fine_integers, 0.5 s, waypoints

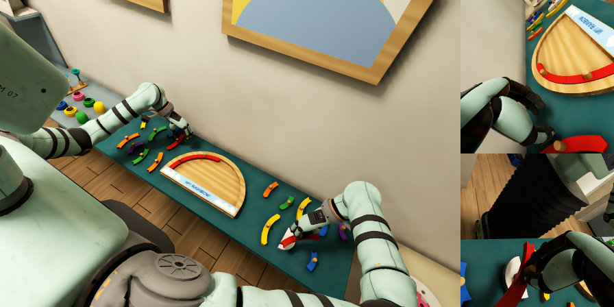R 406 -393 82, 0 -1 -100, -60 80 -1, 3, tips 13 31 104, 20 49 105, 5 44 105. L 524 160 59, -1 -1 -100, -35 94 -1, 26, tips 12 -20 104, 20 -59 105, 5 -59 106. Base. Camera 70 -300 707, 58 29 -76, 53 -85 8
40603,-39256,8180,9872,-29765,211,321,1278,3085,10387,2021,4914,10545,503,4418,10468,52377,15984,5926,5525,-30835,199,2650,1210,-1985,10440,2010,-5894,10509,543,-5895,10551,0,0,0

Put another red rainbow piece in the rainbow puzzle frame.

43259,-27671,8114,-3787,-31144,27,0,1381,3779,10171,1891,4432,10424,472,4340,10387,52377,18895,4519,5413,-30948,54,2651,1222,-1971,10442,2002,-5964,10517,541,-5888,10554,1,15,2
